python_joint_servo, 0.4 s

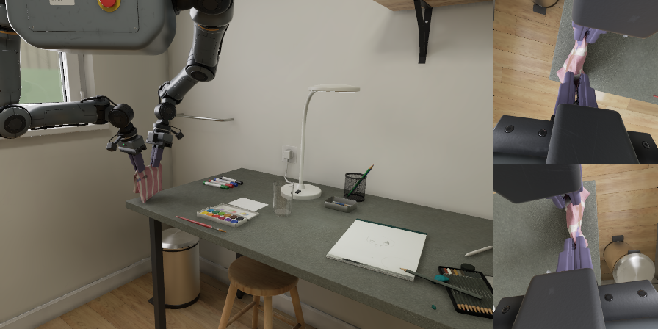R joints 60 -6 -81 33 -77 -9 -22, 469 29 883, -26 17 -95, 56 83 0, 3. L joints 8 17 -32 99 -57 -68 59, 410 70 881, 26 -17 -95, -55 -83 0, 8. Torso joints 574. Base. Camera -836 -345 1199, 97 1 -23, 2 -100 1
right.servo_j([1.047, -0.100, -1.412, 0.580, -1.346, -0.150, -0.386])
right.gripper.move(0.003)
left.servo_j([0.138, 0.300, -0.566, 1.728, -0.994, -1.190, 1.028])
left.gripper.move(0.008)
torso.move(0.574)
base.move(0.000, 0.000, 0.000)

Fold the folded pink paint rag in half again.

right.servo_j([0.978, 0.062, -1.384, 0.828, -1.346, -0.214, -0.322])
right.gripper.move(0.000)
left.servo_j([0.144, 0.296, -0.701, 1.731, -0.849, -1.213, 1.014])
left.gripper.move(0.007)
